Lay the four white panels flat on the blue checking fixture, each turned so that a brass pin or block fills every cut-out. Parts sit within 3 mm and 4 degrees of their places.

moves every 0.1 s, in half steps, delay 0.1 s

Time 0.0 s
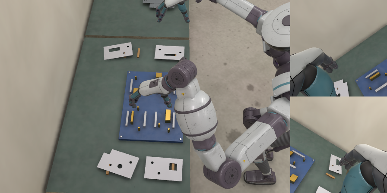C553 R526796588500600500401500512119t521487652i530630654m506630655e588812667 L496789455500600500599500487119t521514652i530370654m506370654e564824394

hold
B500503501
B501509504
B502518509
B503525512
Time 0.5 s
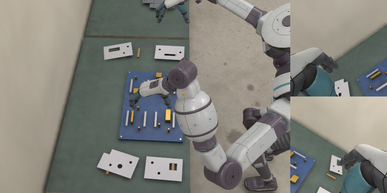C553 R525796584500600499401500511119t521487652i530630654m506630655e586812662 L496789451500600500599500488119t521514652i530370654m506370654e565824389

B504529514
B504527513
B503522510
B501513506
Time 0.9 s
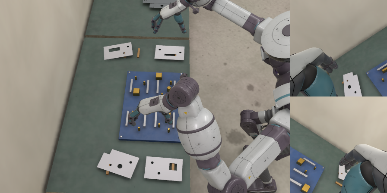C553 R519795567500600500400500508119t521487652i530630654m506630655e579812650 L496790432500600500600500491119t521514652i530370654m506370654e567824377

hold
hold
hold
hold
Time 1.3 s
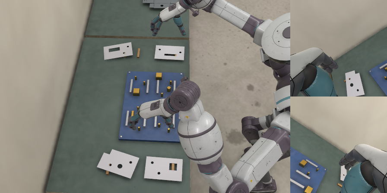C553 R519795565500600500400500507119t521487652i530630654m506630655e577812646 L496789430500600500600500492119t521514652i530370654m506370654e567824373

hold
hold
hold
hold
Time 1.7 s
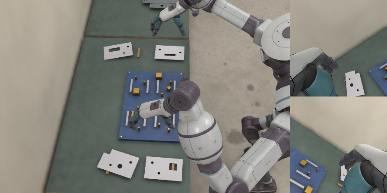C553 R519795564500600500400500507119t521487652i530630654m506630655e577812646 L496789430500600500600500492119t521514652i530370654m506370654e567824372

hold
hold
R499504503500506500500
R502508506500514500500e506490506
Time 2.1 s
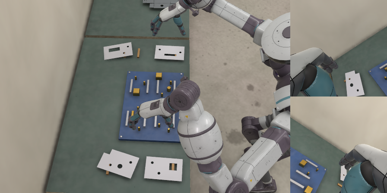C553 R519796565500600500400500508119t521487652i530630654m506630655e577812646 L496789430500600500600500492119t521514652i530370654m506370654e567824372

R503516515503524501500e522468519
R503524522504536499500e533450529
R505534530503546501500e541438530
R505546537503552501500e550430532 Le500502500
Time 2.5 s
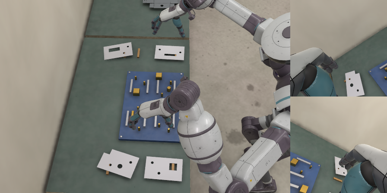C553 R519800568500600501404500528119t521487652i530630654m506630655e581806649 L496789430500600500600500492119t521514652i530370654m506370654e567824372

R504552546504556499500e550428529
R506558549504556499500e546426520
R507564551503554498500e543432515
R506564553503554498500e537438509
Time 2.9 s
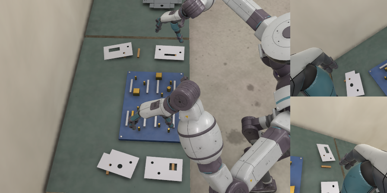C553 R521812578502600503423499564119t521486652i530630654m506630655e591792655 L496789430500600500600500492119t521514652i530370654m506370654e567824372

R505568554503556498500e527450504
R505570554503556498500e517456496
R505572554503556498500e510464493
R505574552503554498500e503472491
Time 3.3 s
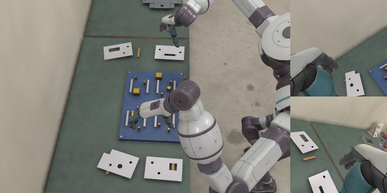C553 R522827589506600503455500589119t521486652i530630654m506630655e597781656 L496789430500600500600500492119t521514652i530370654m506370654e567824372

R504580550503554498500e497484492
R503584548502552496500e487502492
R504588546502548496500e486516497
R503590541502542496500e484532501
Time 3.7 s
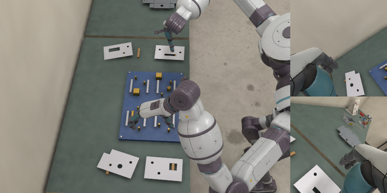C553 R523844600509600501492499600119t521486652i530630654m506630655e597778655 L496789430500600500600500492119t521514652i530370654m506370654e567824373

R503584529502530499500e487530502
R502572521502518499500
R502548511
R501528504
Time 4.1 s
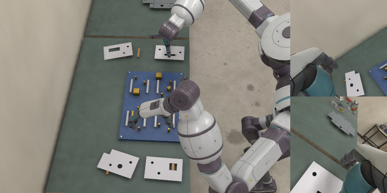C553 R524860606511599500512498599119t521486652i530630654m506630655e594784655 L496789430500600500600500492119t521514652i530370654m506370654e567824373

R500514500
hold
R500500500
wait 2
R499504498
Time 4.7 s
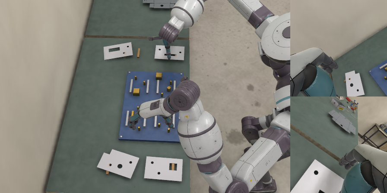C553 R524863606510599501512498599119t521486652i530630654m506630655e594786656 L496789430500600500600500492119t521514652i530370654m506370654e567824373

R498508497
R498510494
R498510494498500501500
R498510494
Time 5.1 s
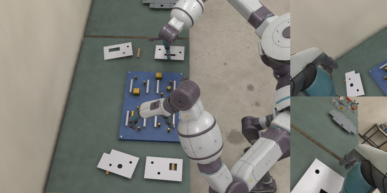C553 R524864605510599501512498599119t521486652i530630654m506630655e593787655 L496789430500600500600500492119t521514652i530370654m506370654e567824373

R498510497
R498512497500498500500
R498512497
R499512496
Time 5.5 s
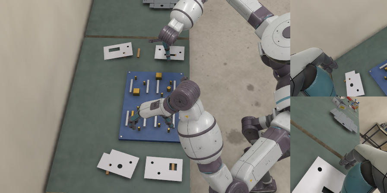C553 R524867604510600500511499599119t521486652i530630654m506630655e592788655 L496789430500600500600500492119t521514652i530370654m506370654e567824373

R499510496
R498510497
R498510497
R499512498
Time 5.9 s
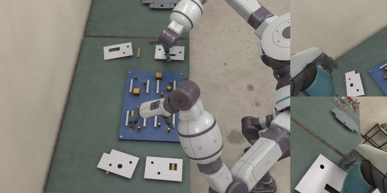C553 R523869603510600500511499599119t521486652i530630654m506630655e591789654 L496789430500600500600500492119t521514652i530370654m506370654e567824373

R500510500
R500510500
R500508500
R500508500
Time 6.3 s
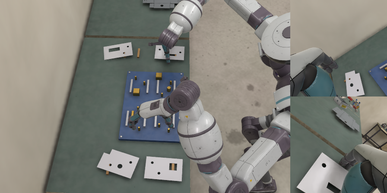C553 R523871603510600500511499599119t521486652i530630654m506630655e591790654 L496789430500600500600500492119t521514652i530370654m506370654e567824373

R500500500
hold
hold
hold
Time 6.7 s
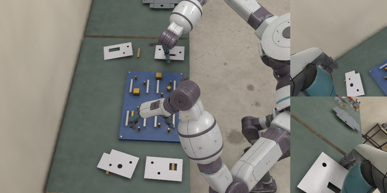C553 R523871603510600500511499599119t521486652i530630654m506630654e591790654 L496789430500600500600500492119t521514652i530370654m506370654e567824373

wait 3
R499500498499500498500t500503501i500497501m500496500
Rt500506501i500494501m500493500
Rt500509501i500491501m500490500
Rt500504501i500501500m500495500
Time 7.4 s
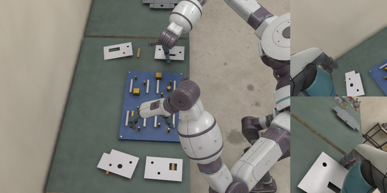C553 R523871603511599499511500599118t521489653i530627654m506627654e591790654 L496789430500600500600500492119t521514652i530370654m506370654e567824373

Rt500505500m500496500
R500502500501500502500t500505501i500497500m500499500
Rt500513502i500489502m500497500
Rt501520503i500486502m500494501
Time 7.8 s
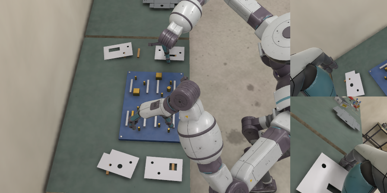C553 R523871603510599499511500599110t521493653i530625655m506622654e591790654 L496789430500600500600500492119t521514652i530370654m506370654e567824373

Rt501522503i500490501m500493501
Ri500491501
Ri500491501m500495500
R500502500499498498500i500491501
R500500500i500491501
